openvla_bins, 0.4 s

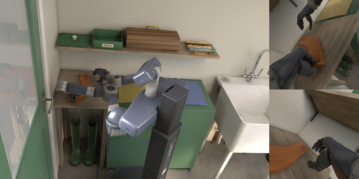R -293 -92 2064, -52 29 80, -44 -90 4, 44, tips 15 17 124, 21 77 126, 4 77 125, -13 77 121, -27 78 109. L -435 66 1900, -19 71 68, -38 58 -72, 3, tips 14 -33 125, 21 -52 126, 4 -51 126, -12 -56 121, -27 -54 110. Base. Camera 2098, 12 -79 -60

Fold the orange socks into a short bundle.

128 128 128 128 128 128 117 128 128 128 128 128 128 128 128 128 128 128 128 128 128 128 130 114 124 120 125 124 1 130 115 123 128 134 125 129 131 126 128 134 128 128 130 128 128 128 128
